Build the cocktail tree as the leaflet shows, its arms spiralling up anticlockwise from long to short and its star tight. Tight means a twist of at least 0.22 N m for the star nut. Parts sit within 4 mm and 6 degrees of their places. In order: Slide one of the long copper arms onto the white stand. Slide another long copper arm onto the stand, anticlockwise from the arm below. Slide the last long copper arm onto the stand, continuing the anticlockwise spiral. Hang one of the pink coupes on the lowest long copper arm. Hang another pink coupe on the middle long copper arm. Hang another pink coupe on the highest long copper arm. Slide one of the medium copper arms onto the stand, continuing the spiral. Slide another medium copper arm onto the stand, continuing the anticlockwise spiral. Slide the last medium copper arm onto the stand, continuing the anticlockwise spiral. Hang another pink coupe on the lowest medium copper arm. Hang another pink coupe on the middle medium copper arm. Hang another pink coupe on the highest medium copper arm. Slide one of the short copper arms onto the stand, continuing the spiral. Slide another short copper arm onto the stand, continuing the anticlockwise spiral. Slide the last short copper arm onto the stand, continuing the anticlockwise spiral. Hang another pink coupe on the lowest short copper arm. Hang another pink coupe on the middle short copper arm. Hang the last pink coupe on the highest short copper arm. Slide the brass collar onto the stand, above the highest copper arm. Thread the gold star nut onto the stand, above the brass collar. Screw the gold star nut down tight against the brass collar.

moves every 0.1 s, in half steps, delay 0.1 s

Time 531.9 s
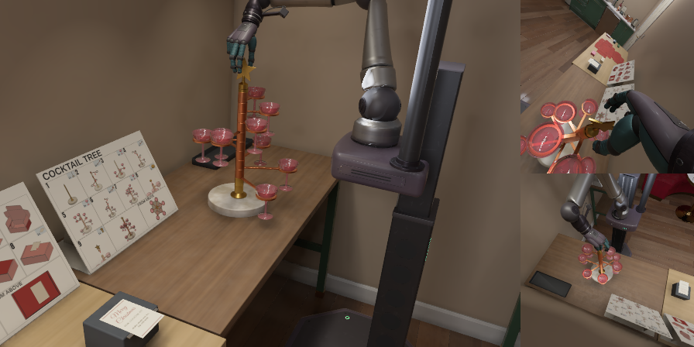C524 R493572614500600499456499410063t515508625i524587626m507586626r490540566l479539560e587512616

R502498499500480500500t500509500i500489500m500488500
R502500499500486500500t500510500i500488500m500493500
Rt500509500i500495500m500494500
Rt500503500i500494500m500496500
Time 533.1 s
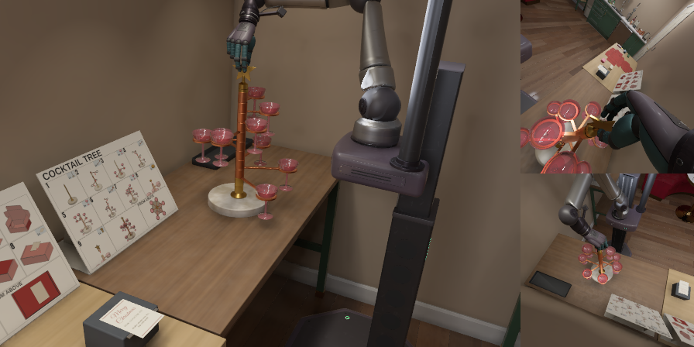C524 R493572614500600499468499405019t515530625i524563626m506563625r490540567l478539560e584515619

Rt500505500i500494500m500495500r500500499
Rt500505500i500494500m500495500
Rt499505500i500494500m500495500
Rt499505500i500493500m500494500
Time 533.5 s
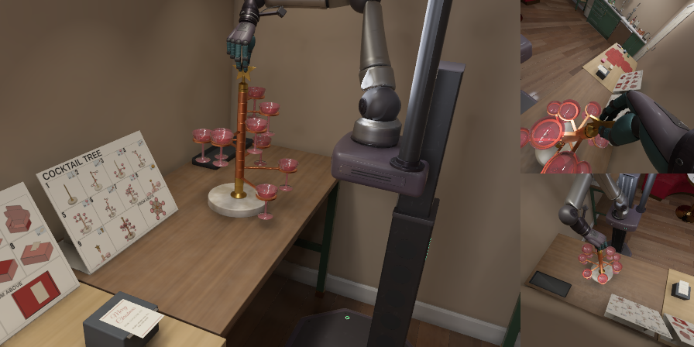C524 R493572614500600499468499405006t515535625i524556626m506557626r490540566l478539560e584515619

Rt500502500m500494500
R502498499t500504499i499497499m500499499
Rt501514495i498493497m499495497r500500499l501500498
R502498499500502500500t503526488i497489494m499491493r500500497
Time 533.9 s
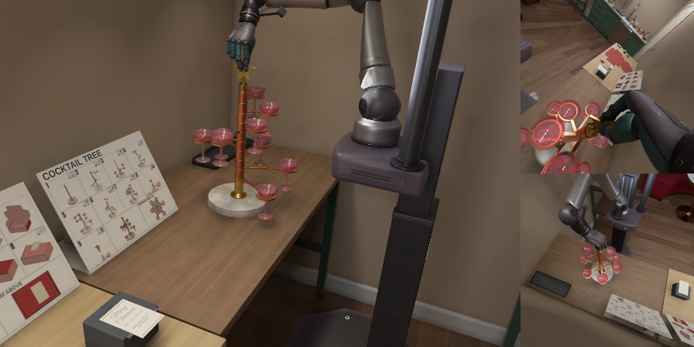C524 R493572614500600499468499405001t515536625i523551626m507553625r490540566l478539560e584515619

R502498500500506500500t504533483i497486492m499487492l501500497
R502498499500514500500t504532484m499488493r500500497l501500497
R502498499500524500500i494485493m498487493r500500497
R503496497500534500500t504532485i492487494m496486493r500500497l501500497
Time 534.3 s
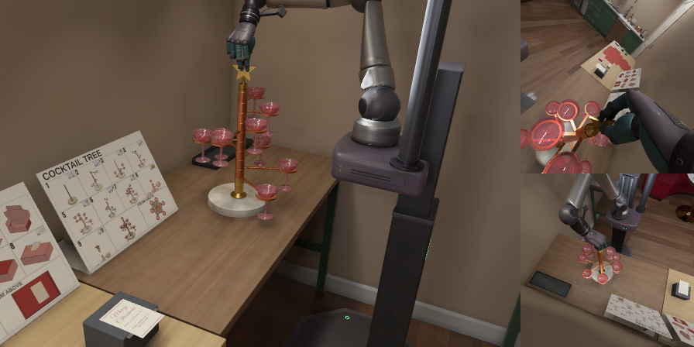C524 R493573615500600499464499407000t515538624i527549624m508553624r490540562l479539556e584514619

R502496499500542500500r500500497
R500496500500546500500
R498498500500548500500i496486493r500501497l500500498
R498498500500548500500
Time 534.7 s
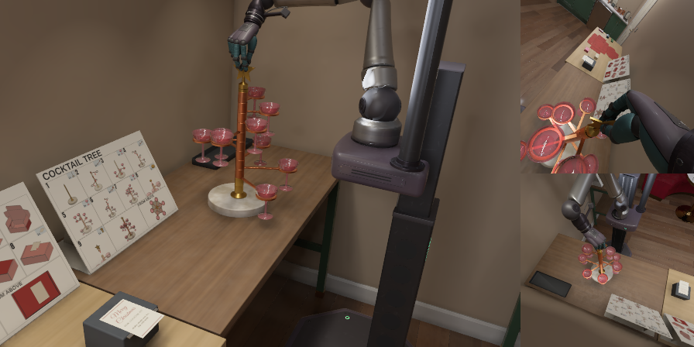C524 R494572614500600499440499420000t514539624i523550625m506553625r490540559l480539554e590509611

R500498500500548500500
R500498500500548500500r500501499l500501499
R500498500502550500500
R500496502502550500500
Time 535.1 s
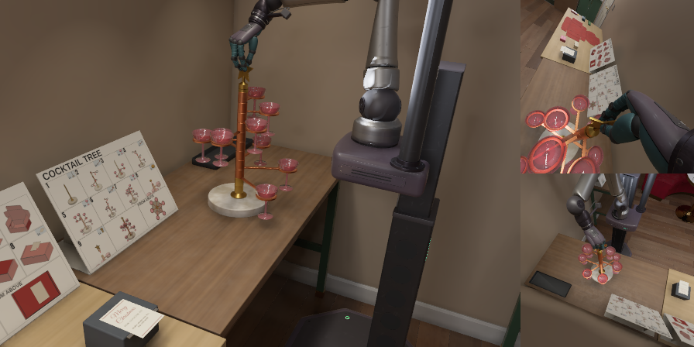C524 R493572614500600499420499440000t514539624i524550625m506553625r490541557l479540552e593504601

R500496502500548500500t507532484r499501499l500501499
R500498502500548500500
R501498502500546500500
R501496502500544500500
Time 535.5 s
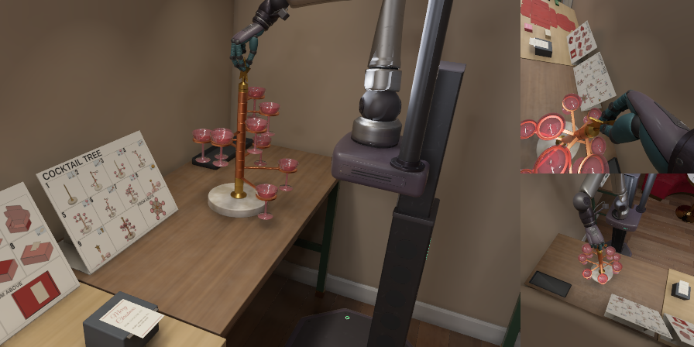C524 R493572614500600499406499465000t514539624i524550625m506553625r490542556l478541551e595501589

R501496502500536500500
R501496502500528500500
hold
hold
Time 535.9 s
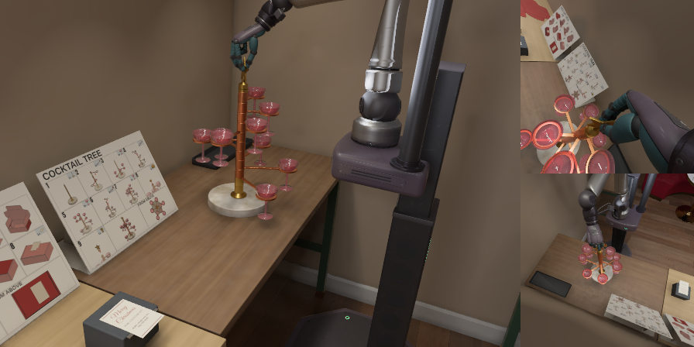C524 R493572614500600499402500483000t514539624i524550625m506553625r490542556l478541551e595500582

hold
hold
R501496502502506500500
R501496502500514500500
R501496502500524500500
